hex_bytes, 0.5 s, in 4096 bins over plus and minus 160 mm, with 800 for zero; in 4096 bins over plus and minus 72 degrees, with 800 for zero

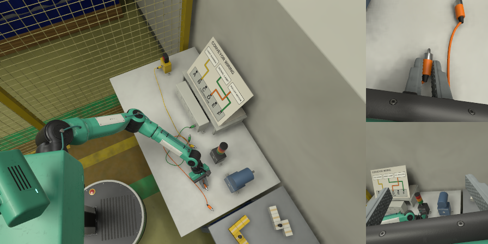R 14 800 -106, 71 15 69, 68 11 -73, 110. L 193 1443 227, 37 74 -56, -83 0 -55, 13. Base. Camera 1460, 4 92 39, 100 -5 0

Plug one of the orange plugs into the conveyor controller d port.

80080080080080080000087E7604578427FA7B7FEF800800800
